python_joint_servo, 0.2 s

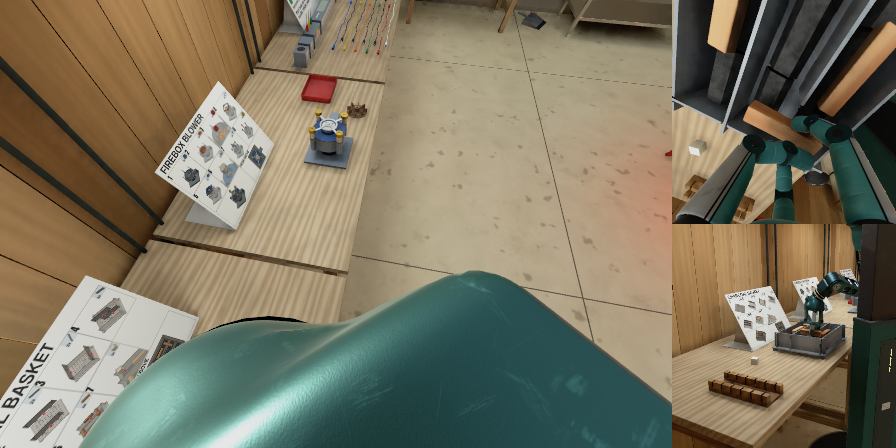R joints -102 -26 133 -39 -83 -114, 115 207 109, 3 13 -99, -82 -56 -9, 26, tips 0 25 119, 17 10 154, -17 10 154. Torso joints 837. Base. Camera 80 -46 856, 38 -35 -86, -67 -74 0
arm.servo_j([-1.777, -0.460, 2.321, -0.688, -1.448, -1.997])
arm.gripper.move(0.026)
arm.move_thumb(0.000, 0.025, 0.119)
arm.move_index(0.017, 0.010, 0.154)
arm.move_middle(-0.017, 0.010, 0.154)
torso.move(0.837)
base.move(0.000, 0.000, 0.000)

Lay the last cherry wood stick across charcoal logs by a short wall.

arm.servo_j([-1.777, -0.466, 2.277, -0.692, -1.409, -1.964])
arm.gripper.move(0.011)
arm.move_thumb(0.000, 0.025, 0.120)
arm.move_index(0.005, 0.003, 0.148)
arm.move_middle(-0.005, 0.003, 0.148)
